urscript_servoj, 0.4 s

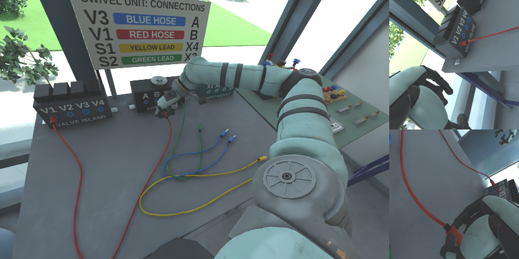R joints 62 90 -57 103 136 -58 -44, 509 -318 43, 11 -3 -99, 29 96 0, 1, tips 14 29 89, 15 47 92, 6 37 53. L joints 107 70 -94 82 -69 56 132, 623 216 131, 0 0 -100, -56 83 0, 22, tips 14 -15 91, 13 -64 92, 6 -37 62. Torso joints 166. Base. Head -44 39. Camera 172 -60 458, 40 -54 -74, -68 -72 16
servoj([1.0802, 1.5721, -0.9893, 1.7910, 2.3718, -1.0165, -0.7641]) # right
rq_move(251) # right
set_thumb([0.014, 0.029, 0.089]) # right
set_index([0.015, 0.047, 0.092]) # right
set_middle([0.006, 0.037, 0.053]) # right
servoj([1.8674, 1.2241, -1.6363, 1.4309, -1.2039, 0.9855, 2.2988]) # left
rq_move(184) # left
set_thumb([0.014, -0.015, 0.091]) # left
set_index([0.013, -0.064, 0.092]) # left
set_middle([0.006, -0.037, 0.062]) # left
set_torso([0.166])
set_base([0.000, 0.000, 0.0000])
set_head([-0.7734, 0.6773])

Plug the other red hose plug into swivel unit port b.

servoj([1.1480, 1.4541, -0.9989, 1.5761, 2.4693, -1.1987, -0.7470]) # right
rq_move(255) # right
set_thumb([0.019, 0.052, 0.073]) # right
set_index([0.021, 0.024, 0.072]) # right
servoj([1.8679, 1.2252, -1.6364, 1.4328, -1.2043, 0.9850, 2.2998]) # left
set_index([0.013, -0.064, 0.091]) # left
set_base([0.000, 0.000, -0.0001])
set_head([-0.7720, 0.6775])
